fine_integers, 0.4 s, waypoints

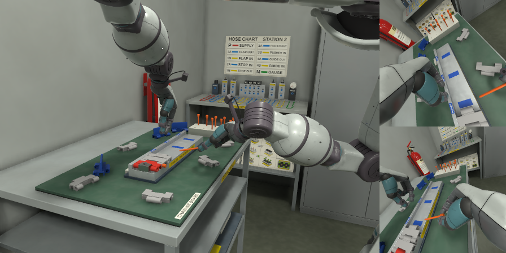R 516 70 98, 68 40 -61, 41 -90 -13, 0, tips 22 45 153, 24 72 154, 9 56 78. L 694 99 130, -9 29 -95, -51 81 29, 6, tips 22 -39 152, 24 -77 154, 9 -54 91. Base. Camera -131 793 424, 68 -69 -25, -71 -71 2
51591,6954,9842,-25377,-4615,-11858,0,2153,4547,15260,2447,7245,15435,856,5611,7848,69362,9937,13007,8501,-29821,-4782,590,2202,-3920,15247,2376,-7742,15402,852,-5358,9076,0,0,0

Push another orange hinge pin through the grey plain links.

48228,13809,5732,-23451,-2206,-14245,0,2211,5337,15046,2551,6428,15223,854,5547,7903,76382,4801,12505,13544,-28316,-3410,701,2182,-3721,15298,2368,-7908,15467,848,-5429,9283,-1,-4,-1
